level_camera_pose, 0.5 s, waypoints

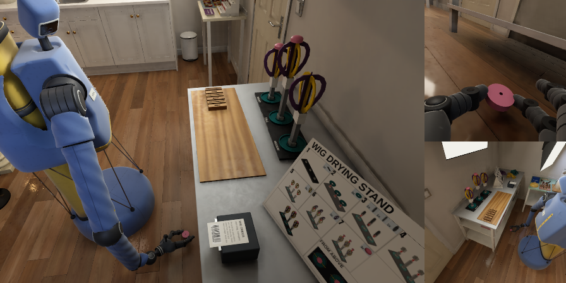R -225 1514 745, 66 29 69, 75 -20 -63, 57, tips 0 -22 176, 15 77 180, -15 37 182. Base. Camera 1556, -2 68 74, 100 2 0
R444878436566529569575480437057t500500500i500500500m500500500 B500500500

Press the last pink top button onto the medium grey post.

R444877436565532569576478439042t500511496m500482496 B499500500
